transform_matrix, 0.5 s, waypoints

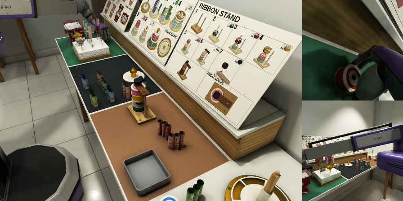R 636 483 21, -10 -20 -97, 90 -44 0, 51, tips 15 14 122, 24 81 123, 6 80 123, -8 29 69, -16 31 59. Base. Camera 444 -988 616, 27 74 -61, 94 -35 0
matrix: 0.428 0.898 -0.099 0.636 0.875 -0.439 -0.203 0.483 -0.226 0.000 -0.974 0.021; gripper: 0.051; thumb: 0.015 0.014 0.122; index: 0.024 0.081 0.123; middle: 0.006 0.080 0.123; ring: -0.008 0.029 0.069; little: -0.016 0.031 0.059
base: 0.000 0.000 0.000

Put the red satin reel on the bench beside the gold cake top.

matrix: 0.428 0.898 -0.099 0.618 0.875 -0.439 -0.203 0.498 -0.226 0.000 -0.974 0.064; gripper: 0.036; thumb: 0.015 0.026 0.120; index: 0.023 0.077 0.123; middle: 0.006 0.072 0.122; ring: -0.008 0.028 0.064; little: -0.016 0.031 0.058
